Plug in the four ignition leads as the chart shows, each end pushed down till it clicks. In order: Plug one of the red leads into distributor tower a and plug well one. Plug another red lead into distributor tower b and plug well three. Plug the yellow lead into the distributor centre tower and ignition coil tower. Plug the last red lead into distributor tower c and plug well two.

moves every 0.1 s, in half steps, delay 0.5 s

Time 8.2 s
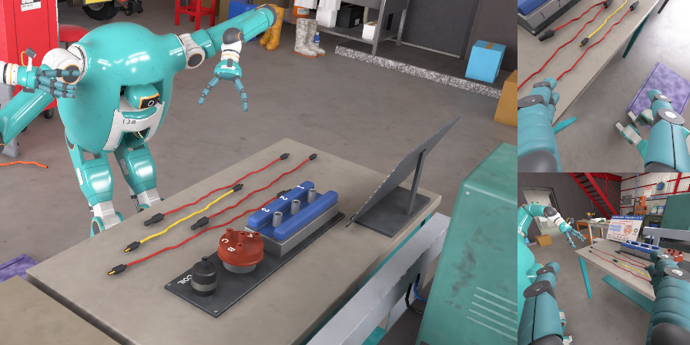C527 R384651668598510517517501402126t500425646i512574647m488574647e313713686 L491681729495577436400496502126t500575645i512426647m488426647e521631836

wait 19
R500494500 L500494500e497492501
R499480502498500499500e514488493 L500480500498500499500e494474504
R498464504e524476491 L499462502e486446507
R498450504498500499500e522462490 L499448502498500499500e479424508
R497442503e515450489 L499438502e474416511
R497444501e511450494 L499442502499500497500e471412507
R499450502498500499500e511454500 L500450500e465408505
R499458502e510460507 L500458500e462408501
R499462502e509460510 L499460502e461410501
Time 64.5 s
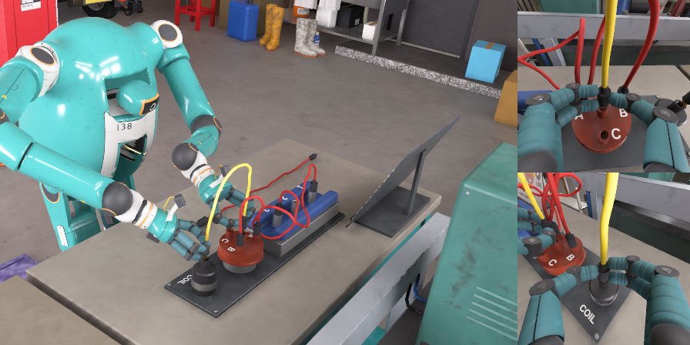C527 R491695541587548506508496400011t500485630i512512630m488513631e373636545 L511695568569541440434500425012t500515630i512486629m488486632e480684676

R500504500t500513492i500489492m500486491 L500504500t500485491i500509496m500515491
R500514500 L500512500
R500524500 L500522500
R500530500 L500530500t500486490i500509495
R497532501 L500532500
R497532501 L500530500e488514503
hold
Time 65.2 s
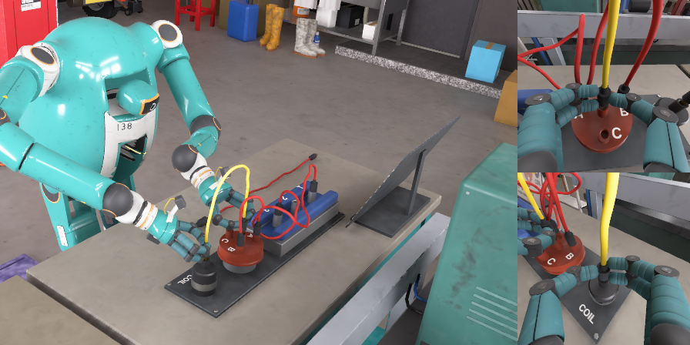C527 R491696541587549505508496400011t500485630i512512630m488513631e373636545 L511696568569541440434500425012t500514630i512486629m488486632e479684677

Rt500514491i500490495m500487494
hold
hold
R496514500 L501514498
R496504498 L501504498
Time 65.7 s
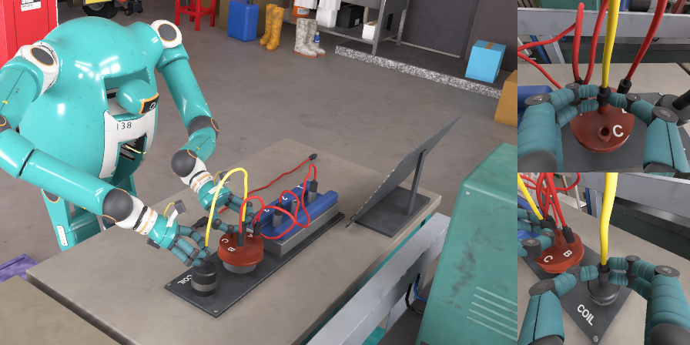C527 R492699541588548505508495400011t500485629i512512629m488514630e373641545 L511699568569539439434500425012t500514630i512486629m488486632e477686677

R498500499 L501500498
R498498499 L501498498
hold
hold
R497502501t500512492i500491495m500489494 L501500498t500487492i500508496m500513493
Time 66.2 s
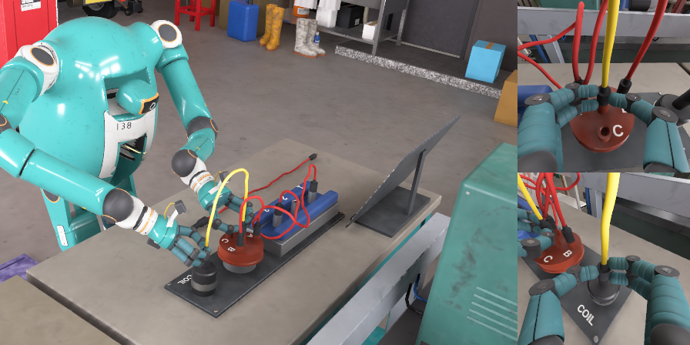C527 R492699541588548505508496400011t500485629i512512630m488514631e374640545 L511699568569540439434500425012t500514630i512485629m488486632e477686677

R497504501t500505497i500496498m500495498 L501502498t500495497i500504499m500506498
Rt500499500i500501500m500501500 Lt500501500i500499500m500499500
Rt500498500i500502500m500502500 Lt500502500i500498500m500498500
Rt500496500i500503500m500504500 Lt500504500i500497500m500496500
Rt500495500i500504500m500505500 Lt500505500i500496500m500495500
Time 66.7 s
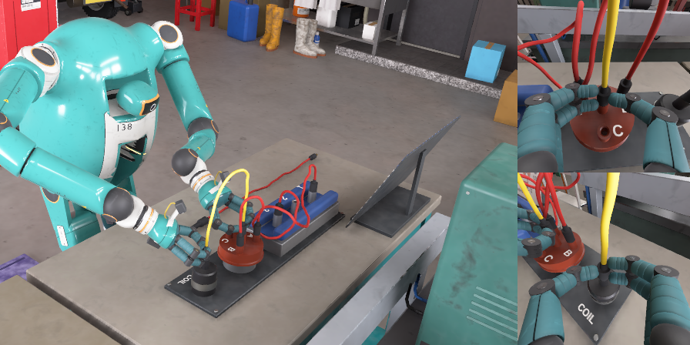C527 R491699541587549505508496400011t500485630i512512630m488514631e374639545 L511699568568541440434500425012t500514630i512486629m488486632e477686677

R500504500t500491501i500511500m500509500 L500504500t500510501i500490501m500490500
R496498498i500512500 L497498503t500508500m500492499
R478486499t500495500i500508500 L482488516i500496501m500495499
R453476497i500503500 L464478534t500502499
R421466497498498504500i500499500 L440466555506504501500e503524529
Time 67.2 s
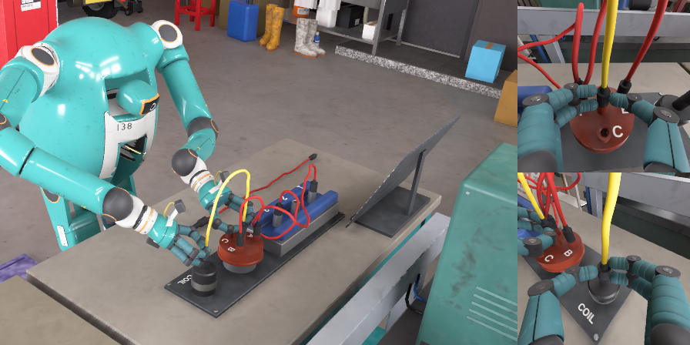C527 R491699541587549505508496400014t500483630i512514630m488515631e373639545 L511698567569541440434500425015t500516630i512484629m488484632e477686677

R400462499495494511500i500499500 L425460573514510502500e507522534
R405464518489486521500 L441468592523516503500e520518545
R424474541484482532500e461416514 L469478602530520502500e534510554
R461488560482480538500 L503492599532520503500e543504557
R494502569481482540500 L525500589529518504500e545498558
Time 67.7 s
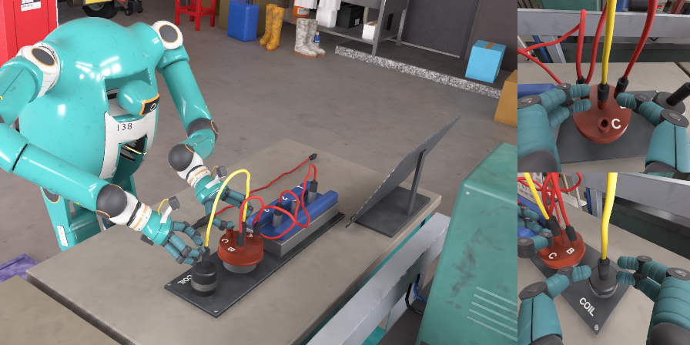C527 R486696540587549505508496400033t500475630i512525631m488524631e368636545 L507696571568541440434500425033t500525630i512476630m488476631e477688679

R512508579480480542500 L537502586529518504500e548494562
R523508595476478546500 L548502597531520504500e551488574
R532512609474476550500 L558506608533522503500e554482586
R537514612474476552500 L564504610533522503500e553474590
R538520610473474554500 L565508608533522505500e546470591
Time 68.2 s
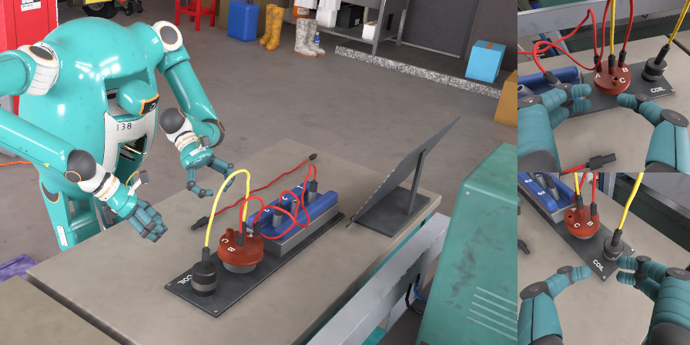C527 R465689547574567508522487403033t500474630i512524631m488524631e355618548 L495688595559554440424513437033t500526629i512476630m488476631e483692692

R539522606473474554500 L564506606533522505500e541464592
R542526605472474551500 L564508606533522503500e535460591
R542530605472474551500 L564508606533522503500
R542538605474476552500 L564508606533522503500
R539554602476478546500 L564510606533522503500
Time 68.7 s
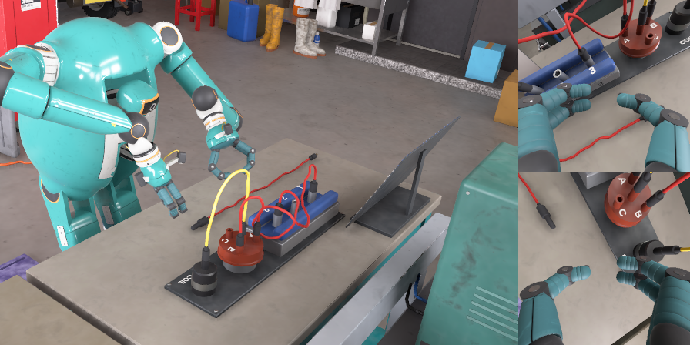C527 R470692573538592501548481414033t500474630i512524631m488524631e383612548 L508690622546572448413526458033t500526629i512476630m488476631e497688714

R532564588479480539500e608562633 L564510606533522503500
R520562561487486525500e567554598 L564510606533522505500
R510546533493492510500 L563510603533522503500
R502526512498498504500 L561514602533522503500
R501508503 L563512603532522503500
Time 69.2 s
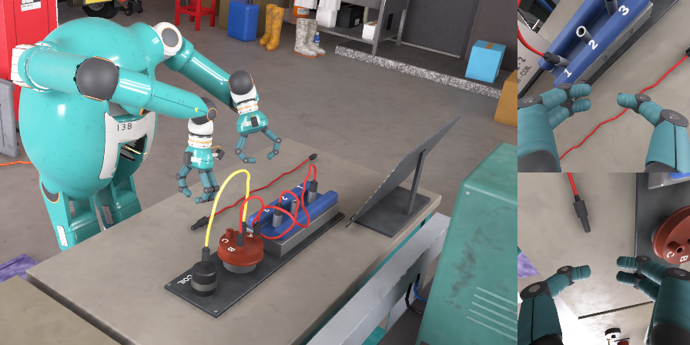C527 R480700601493598479573491433033t500474630i512524631m488524631e429613572 L525692651534587464406531486033t500526629i512476630m488476631e505678738

L563514603533522503500
L563518603533524503500
L563518603533524503500
L562520605533522503500
L560522604534522502500
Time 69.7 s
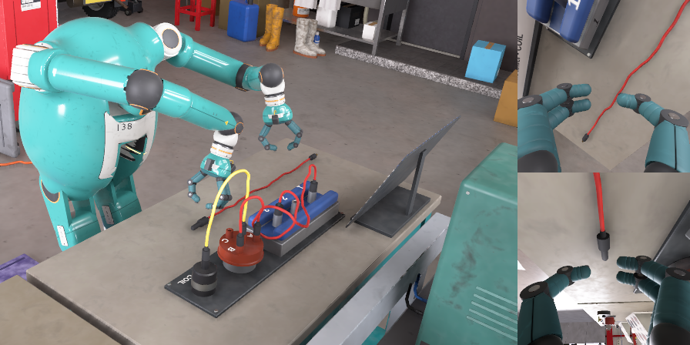C527 R484713615476591467581500442033t500474630i512524631m488524631e446625594 L542695681526596487405528515033t500526629i512476630m488476631e506664757

L559528601532522501500
L559542597528520501500
L552550587523516501500
L536548563517512501500
L523536538511508500500
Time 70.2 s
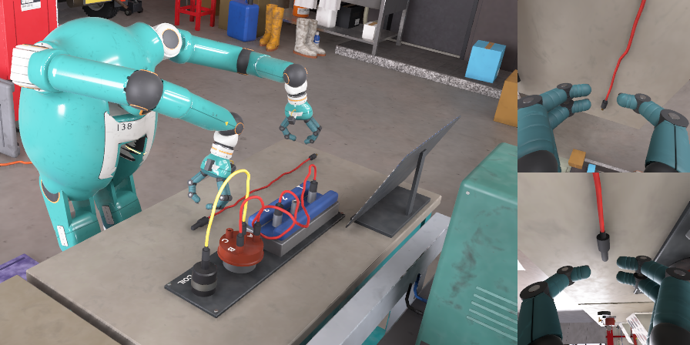C527 R484713615476591467581500441033t500474630i512524631m488524631e446626593 L558700710522597512411515542033t500526629i512476630m488476631e505654766

L509520515
L501506503
hold
L500500500
R502504501 L500504500
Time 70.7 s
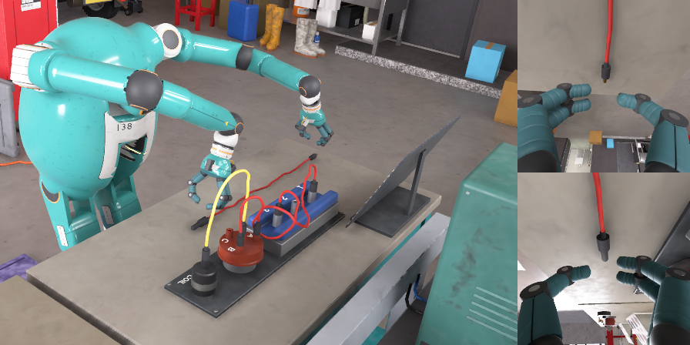C527 R484713615476591467581500441033t500474630i512524631m488524631e446626593 L572711735523592531419501558033t500526629i512476630m488476631e504652768

R503516503500498500500 L498518499501498498500
R507530505500496500500 L496532498
R507540505 L496542498500498500500
R505544504500498500500 L499544497500498500500
R501540503 L500540500
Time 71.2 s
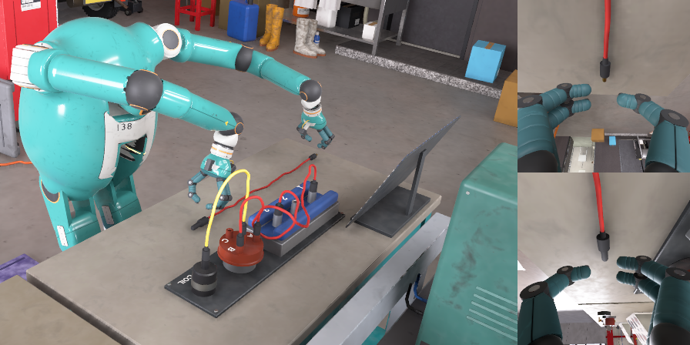C527 R484713615476591467581500441033t500474630i512524631m488524631e446625593 L573713737524592532420500560033t500526629i512476630m488476631e504653768

R500532500 L500530500
R500520500 L500522500
R500514500 L500514500
R500510500 L500510500
R500508500 L500508500
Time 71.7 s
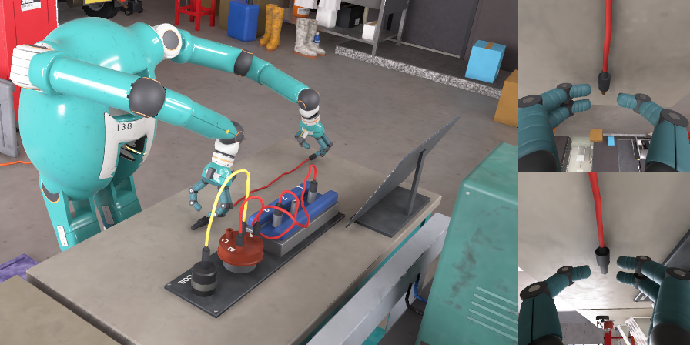C527 R485721616476591467582500443033t500474630i512524631m488524631e447632596 L573722737524591533419500558033t500526629i512476630m488476631e503657767

hold
Li500499501
hold
hold
R498502499t500505499i500495500m500494499 L498502499t500494500i500504501m500506499
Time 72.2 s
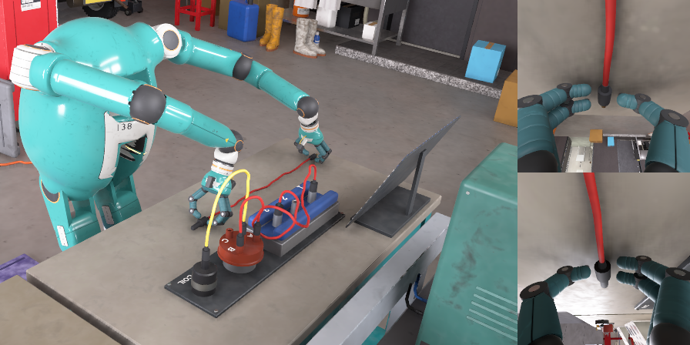C527 R485727616477591467582500443033t500474630i512524631m488524631e447636597 L573727737524591533419500558033t500526629i512476630m488476631e503660766

L496502498500500500500
Rt500505500 Li500504501
R500504500i500496501m500495500 L498504499t500497500i500504500m500505500
Rt500502500i500496501m500495500 Li500504500m500505500
Rt500502500i500496501m500495500 L500506500t500498500i500504500
R499504502t500499500i500496501m500495500 Lt500497500i500504501m500505500
Rt500498500i500496501m500501500 Lt500496500i500504501m500505500
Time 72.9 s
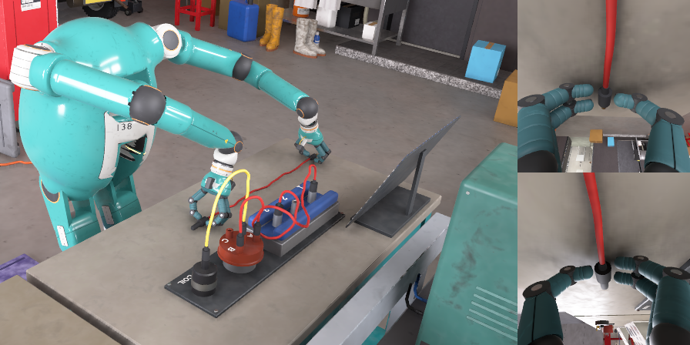C527 R485727616477591467582500443025t500478629i512520630m488520631e447636597 L573727736524591533419501558024t500521629i512480630m488480630e503660766

Ri500496501m500501500 Lt500496500m500505500
Ri500496501 Lt500501500i500499501m500501500
Ri500496501 Lt500496497i500503499m500504497
Rt500503500i500501501m500499500 Lt500490494i500507497m500509495
Rt500508497i500498499m500495498 Lt500485491i500511495m500512493
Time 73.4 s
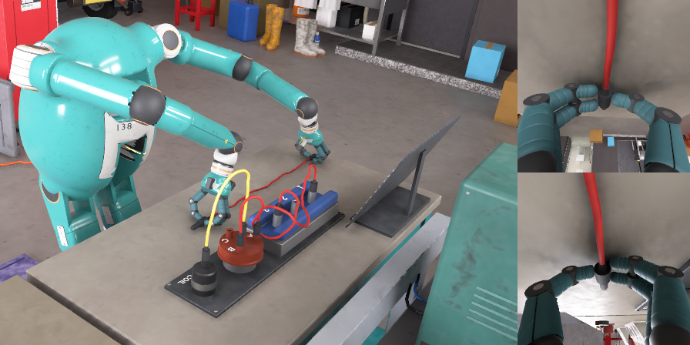C527 R485727616477591467582500443018t500480630i512515630m488515631e447636597 L573728736524591533419501558015t500518629i512485629m488486630e503660766

Rt500514493i500493496m500491495 Li500510496
Rt500516491i500489494m500488493 Lt500485492i500510496m500513493
hold
Rt500514493i500487494m500488494
L499504502t500486491m500514492
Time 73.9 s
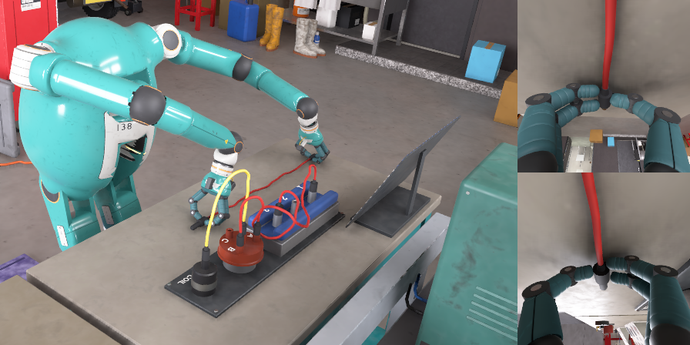C527 R485727616477591467582500443018t500479630i512512630m488515631e447637597 L573728736524591533419501558012t500516629i512487629m488488631e503660766

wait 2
R503480503502502496500 L496492498
R507454509503504493500e498458488 L495476496497498501500
R511420511507506483500t500513494m500487493 L493454491494498499500t500487492i500509496m500513493
R506406511512506477500t500510496i500490494m500490495 L489444489491496501500t500490494i500507497m500511494
R496418498518500468500t500511495i500489493m500489494 L488442486491496501500
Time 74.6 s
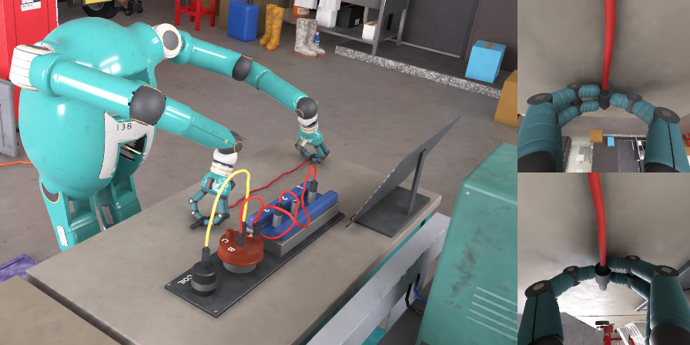C527 R485727616477591467582500443014t500482629i512512630m488514631e447636597 L573728736524591533419501558012t500516629i512487629m488487631e503660766

R485440485525492463500 L490442483490494502500
R478458475527488462500t500512494i500488492m500488493 L490444478486492503500e502470510
R475466472529486462500t500514493i500487491m500487493 L489446476482492501500
R473474471529484462500i500486491m500486493e398488408 L488452473480490502500
R471478470527484462500e390500416 L487456470477488503500
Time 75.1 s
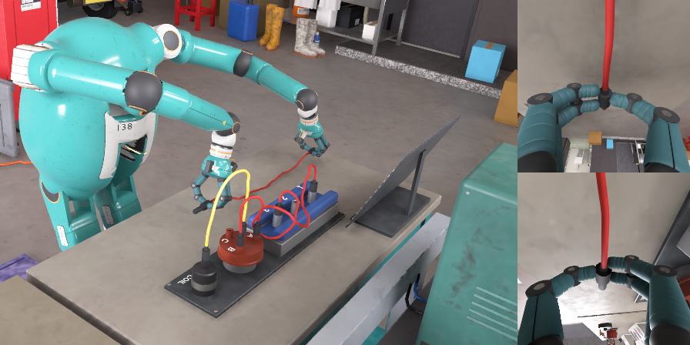C527 R487712618487595472580494440013t500483629i512511631m488514631e444624590 L571719735524593529418503557012t500516629i512487630m488487631e503656768

R472482469527484462500e383514424 L487460470476488505500
R472484469529484462500e378522435 L487466470476490505500
R474484469530486461500e379526448 L488470471475488502500
R480484472528488460500 L490472472475488502500
R486484477530492461500 L488476471477488503500t500489493i500508496m500512493
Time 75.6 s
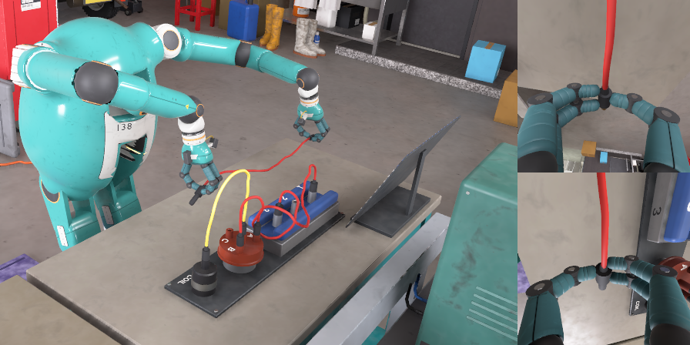C527 R482700613524597498581479446013t500483629i512511631m488514631e422614564 L568705728521596517414510550012t500516629i512487630m488487631e503650771

R497482481530500461500t500516491i500487492 L491476470475488502500t500487492i500509495m500513492
R512480492531510463500 L490478472475488502500t500486491i500510494m500514491
R526482505531518468500 L490480472474488504500
R544482519528530475500 L488484471474488504500t500487492i500509495m500513492
R560482528525540482500 L489486469475488502500t500490494i500506497m500511494
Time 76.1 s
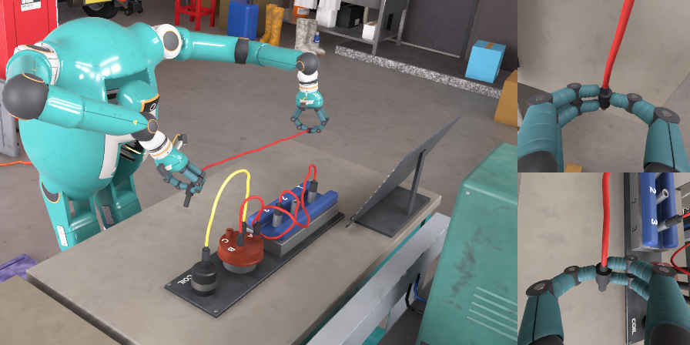C527 R476695606555579527578463449013t500483629i512511631m488514631e390619548 L565695720518598497409518537012t500516629i512487630m488487631e501648774

R570480534524546491500 L488488471477488503500
R574482540520550498500e582622552 L488490471477490503500
R578484546518550503500e610600564 L488492471475490502500
R579484549517550505500e625582580 L489492469475488502500
R582488548517550505500e628564592 L489498469474488504500
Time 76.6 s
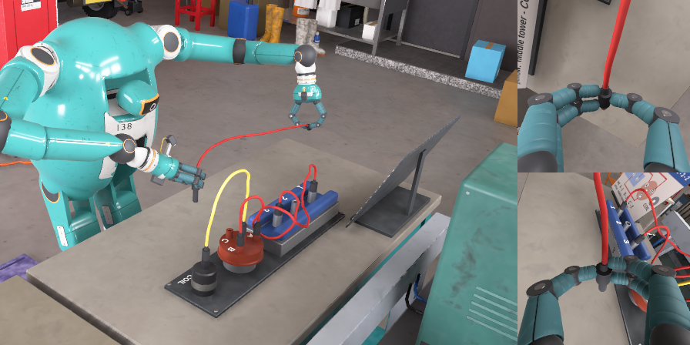C527 R481689606579550536558458430013t500483629i512511632m488515631e375642545 L562689711517596476405522522012t500516629i512488629m488487631e499650776

R584486547518550503500e627542600 L488498471475488502500
R588490544518548503500e621524608 L487500470475488502500
R594494540518546503500e611510611 L487500470475488502500
R600502525517542496500e591498602 L488500471475488502500
R606510506513536490500e570490586 L489500469475490502500
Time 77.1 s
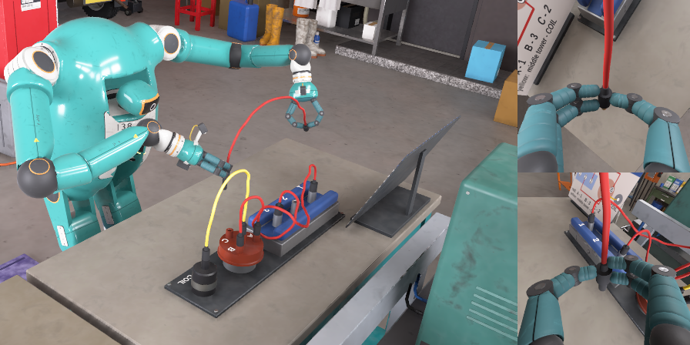C527 R501684616590544507521472406013t500483629i512511632m488515631e396672560 L559686702519588457403523506012t500516629i512487629m488487631e496655778

R607520485511524485500e548486566 L487500468475490502500
R601526473507514483500e536486548 L488500471477488503500
R578522475503508488500e527484533 L491500476481490503500
R555514482 L492502483487494501500
R529504493 L497498492
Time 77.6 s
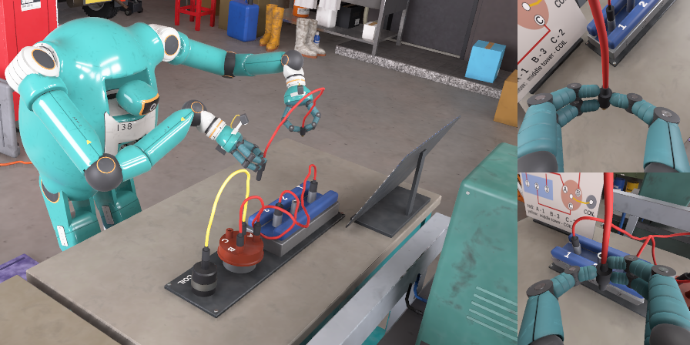C527 R526682624585546477479489403013t500483629i512511632m488515631e425678588 L556685694523576440403521490012t500516629i512487629m488487631e491664779

hold
Rt500515492i500488492
R500500500t500512494i500490494m500488495
hold
hold
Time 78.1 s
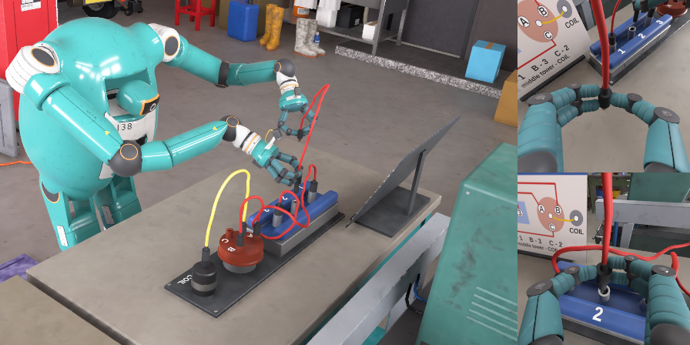C527 R549687618586539467465498406013t500483629i512511632m488515631e435674600 L553685687527564428404516478012t500516629i512487629m488487631e486673777

R497508501495500502500m500488494
R495518502486500507500
R497522503488500508500
R499520502
R499518502
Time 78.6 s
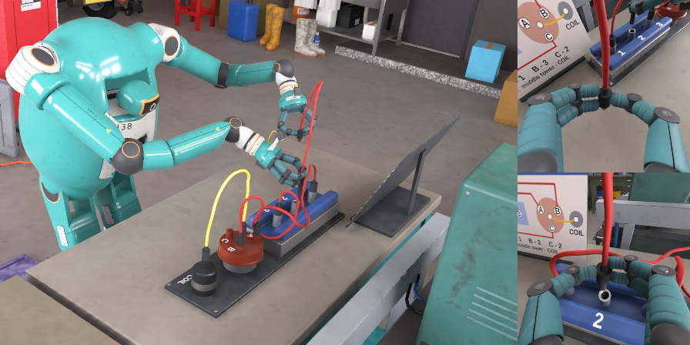C527 R550687618586539468465498406013t500483629i512511632m488515632e435673601 L553685686527564428404516477012t500516629i512487629m488487631e486673777

R497516501
R500514500
R500514500
R500510500
hold
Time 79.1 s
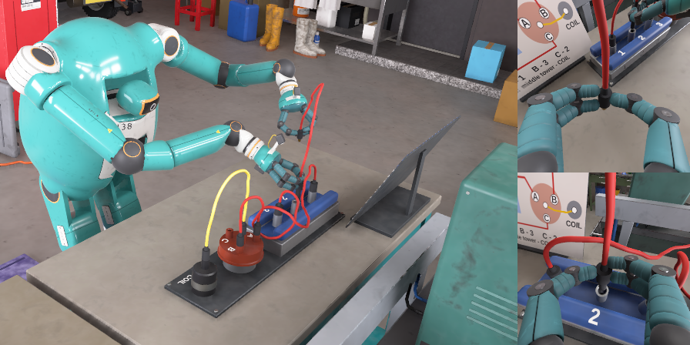C527 R550691618585540465466490407013t500483629i512511632m488515632e436674602 L553685686527564428404516477012t500516629i512487629m488487631e486673777

hold
R500508500 Lt500490495m500511493
R500518500
R499522502
R500524500t500513493i500489493m500487494
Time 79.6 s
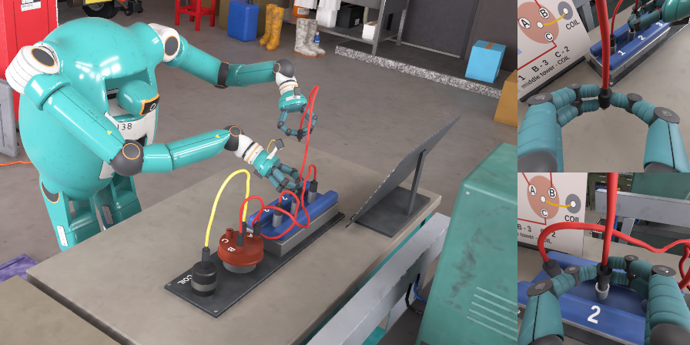C527 R549695618585540465466490407013t500483629i512511632m488515632e435675603 L553685686527564428404516477012t500516629i512487629m488487631e486673777

R500526500t500515492i500487492m500486493e493516510 L500502500
R500528500t500516491i500486491m500484492e492518514
R498534499
R500532500
R500526500
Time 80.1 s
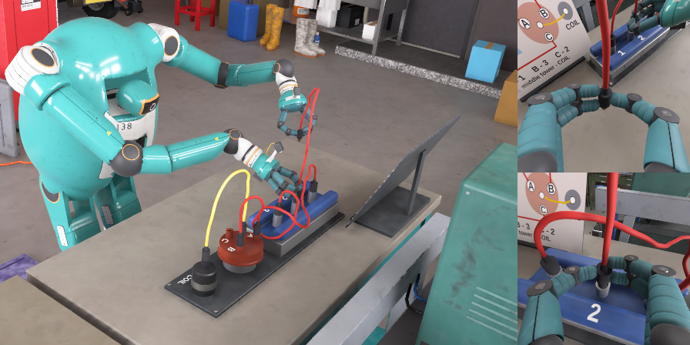C527 R549698619585540465466490407013t500483629i512511632m488515631e434676604 L553685686527564428404516477012t500516630i512487629m488487631e486673777

hold
hold
hold
R500510500
R500502500
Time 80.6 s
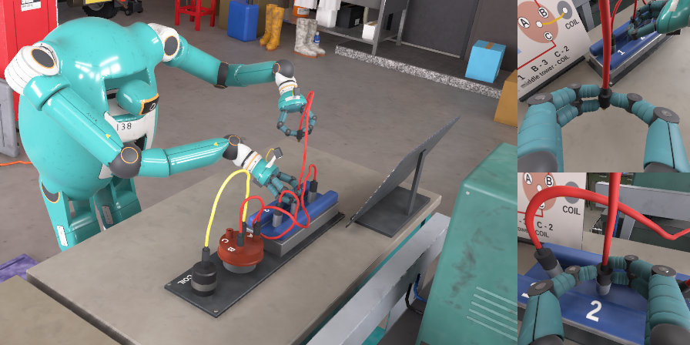C527 R549701619585539465466490407013t500484629i512511632m488515632e433679606 L553685686527564428404516477012t500516630i512487629m488487631e486673777

R500500500
R500498500
hold
Rt500514492i500487492m500485493
Rt500512494i500490493m500488494
Rt500512493i500489493m500487493
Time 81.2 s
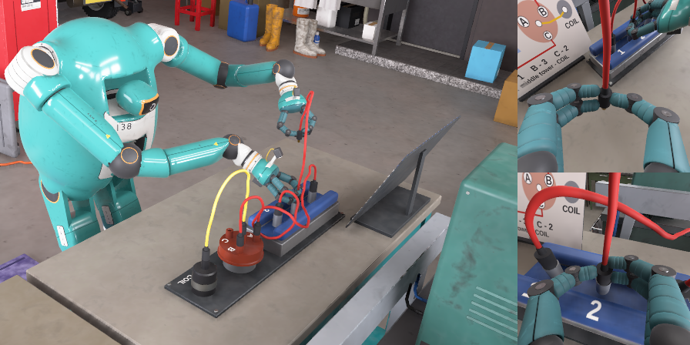C527 R549701619585540465466490407012t500484629i512511632m488515632e433679606 L553686686527564428404516477012t500516630i512487629m488487631e486673777

Rt500514492i500488492m500486493
R500500500t500511493i500491493m500488494
R500502500t500503498i500500496m500497497
R500504500t500494499i500510498m500506498
Rt500491501i500511499m500509499
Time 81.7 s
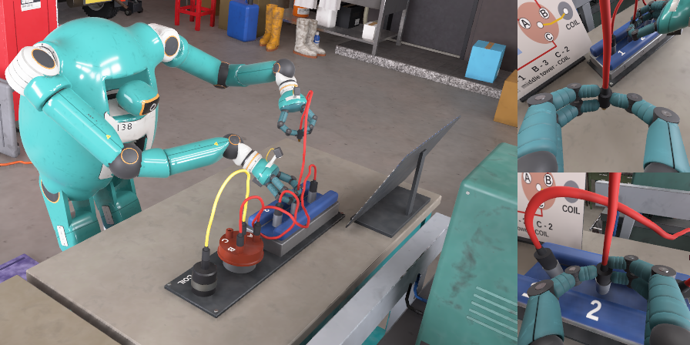C527 R549701619585540465466490407012t500484629i512511632m488515632e433679606 L553685686528564428404516477012t500516630i512487629m488487631e486673778

R500504500t500490502i500513500m500510500
Rt500494501i500507500m500506500
R500502500t500498500i500503500m500502500
R500498500
R487490505 L490500487497498501500
R466480514t500501500 L477500468497496501500i500506498m500512492
R440472524e473522476 L456500444496494500500
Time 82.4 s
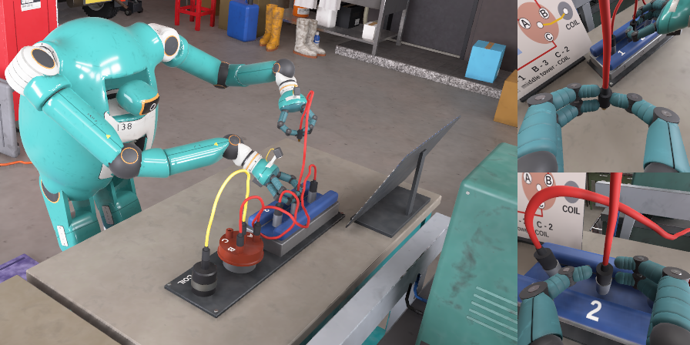C527 R550701619585540465466490407031t500475630i512523631m488524631e433679606 L553685686527564428404516477012t500516630i512487629m488487631e486673777

R415464535e465528474 L440500422492492499500
R400464529503500499500e454536471 L432502410491490501500
R395470512505500498500e443540465 L430500409491490501500e501550446
R396482479509500495500e427538451 L428500408489492500500
R402490445515498491500e408536435 L429500407489492500500
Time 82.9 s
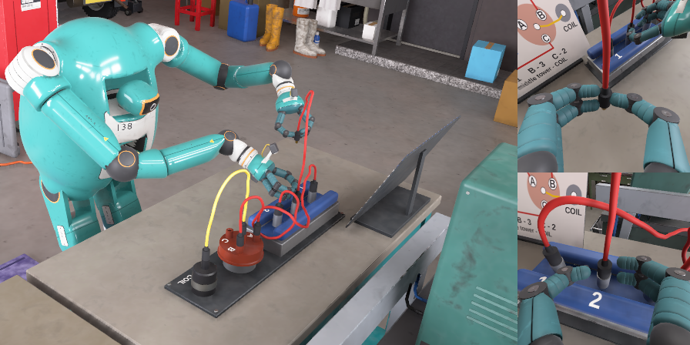C527 R544698621585540465466490407033t500474630i512524630m488525630e431681605 L550685682529563428404515475012t500516630i512487630m488487631e486674777

R409496422518498488500e394530427 L429500407491490501500
R415502414520498489500e378532444 L431502407491490501500
R420502412521498487500e369530459 L431500407489490500500
R421502410521498487500e368512457 L430498409489490500500
R422506408517500490500e371508466 L430502409491490501500
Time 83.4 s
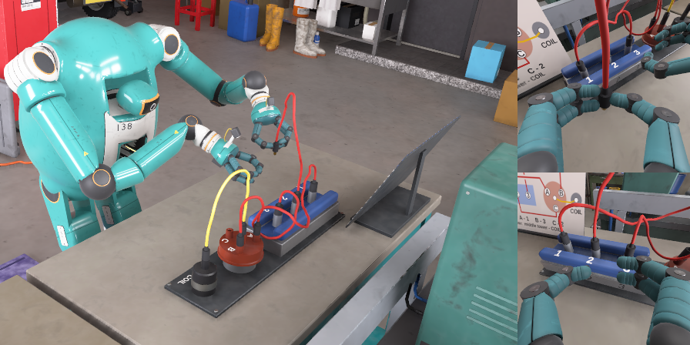C527 R518690622586539468467496406033t500475630i512524630m488524630e418690595 L531685657535556425407513466012t500516630i512487630m488488631e486685765

R423500406515500491500e374496474 L431498407491490501500
R422502408509500493500e379476468 L431502407491490501500
R421496410506502496500e386456462 L431500407489490500500
R422496412503504499500e393446465 L436504405491490501500
R422494412497504501500e399452483 L445504400491492501500
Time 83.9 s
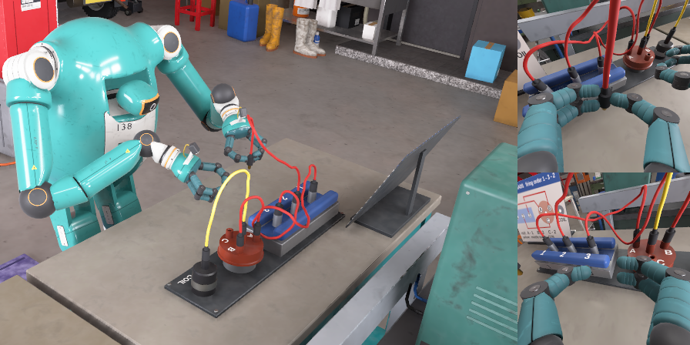C527 R495690598591535477469518406033t500475630i512524630m488524630e385697579 L513684632542548423411509456012t500516630i512488630m488488631e483699740

R422494412493504506500e404450490 L468510397493492501500
R420492413488506508500e410434486 L497516394494494499500t500489494i500506497
R420488413485508509500e416420483 L527522396t500488492i500507496m500513492
R420490413485508511500e421416490 L551528402t500486491i500509495m500514491
R421488414482508512500e430414496 L555522421497500501500
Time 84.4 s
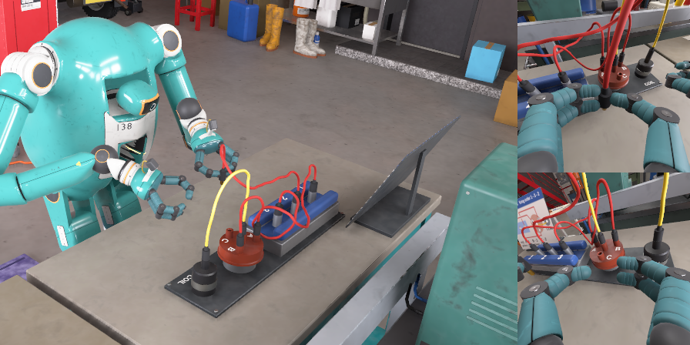C527 R474689574592533478469525408032t500475630i512524630m488524630e353689569 L495684606549542424415504447012t500516630i512488630m488488630e471706712

R421488414482508512500e436416503 L543514445
R431490427485508509500e449430507 L527510468
R449492448489506506500 L514504488
R472496469493504506500 Lt500489494i500506497m500512493
R490496487 Lt500490494m500511493
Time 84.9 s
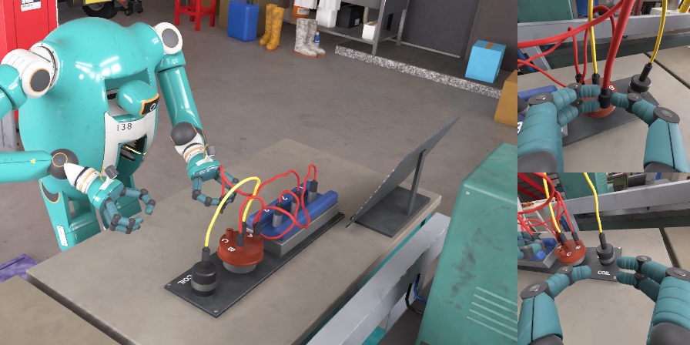C527 R453687550587537469462511408032t500475630i512524630m488524630e329670565 L499689578552539424417502445011t500516630i512488630m488488630e468701691

hold
hold
L499502502
L499512506502500501500
L500522511
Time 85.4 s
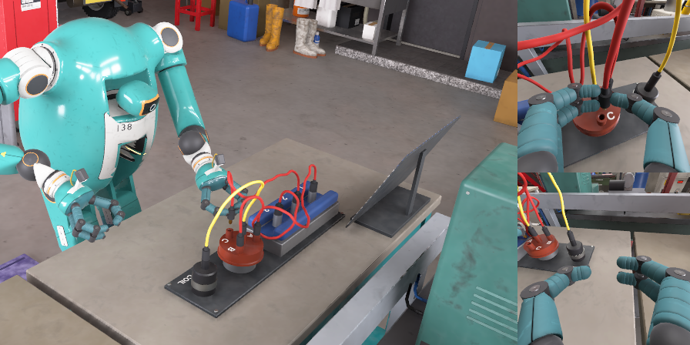C527 R439685535583539461458498409032t500475630i512524630m488524630e317653566 L504690572552539424417502445011t500516630i512488630m488488630e471697686

L501522509
L501518503501500498500
L500516500
L500514500
L500512500
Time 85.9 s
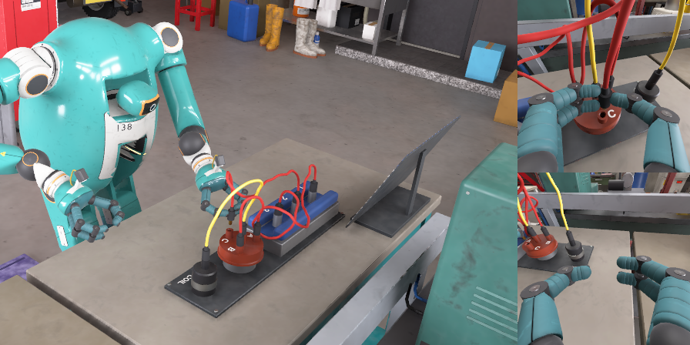C527 R439685535583539460458498409032t500475630i512524630m488524630e317653566 L504692573551539424417502445011t500516630i512488630m488488630e470698687

L500510500
hold
Lt500489493m500511494
Lt500487492i500507496m500512493
Lt500486491i500509495m500513492
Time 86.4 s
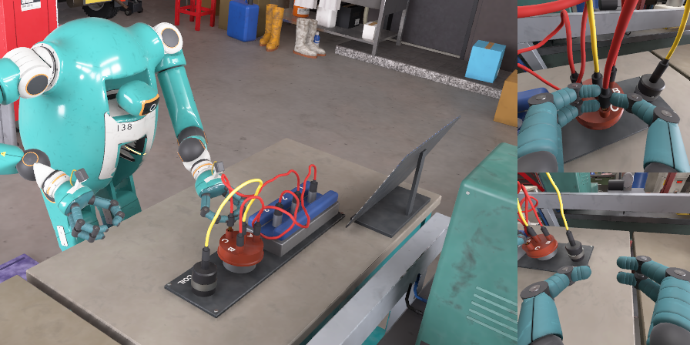C527 R439685535583539460458498409032t500475630i512524630m488524630e317653566 L504697574552539424417503445011t500516630i512488630m488488630e469699689

L500506500t500485490m500514492
L500514500
L500524500
L500530500
L502534501e497502507
L502532501e499500506
Le500502504
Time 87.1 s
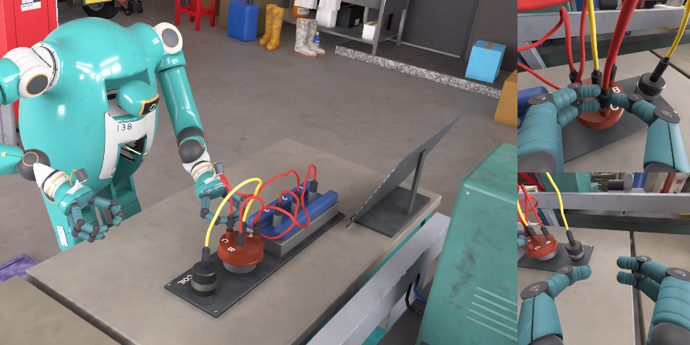C527 R439685535583539460458498409032t500475630i512524630m488524630e317653566 L504698574552539424417503445011t500516630i512488630m488488630e469700689

Lm500513493
hold
L502522501
R501498498 L502512501
L502504501
